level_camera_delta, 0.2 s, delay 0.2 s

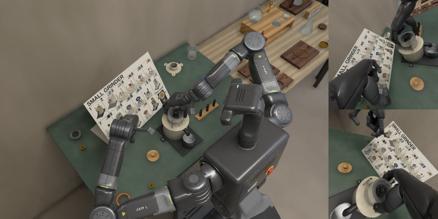R 43 1120 760, 0 100 0, -96 0 28, 69, tips 15 3 124, 24 87 125, 6 88 125, -10 43 56, -22 42 51. L -137 1076 632, 0 100 0, -8 0 -100, 30, tips 16 -16 107, 16 -78 108, 6 -44 74, -10 -40 66, -21 -39 60. Base. Camera 2078, -1 82 57, 100 1 0

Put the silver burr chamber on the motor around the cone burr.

R500523500500500500486t501518500i499490500m500491499r500500500l501499500 L500500500500500500501t500500500i500500500m500500500r500500500l500500500 B500500500
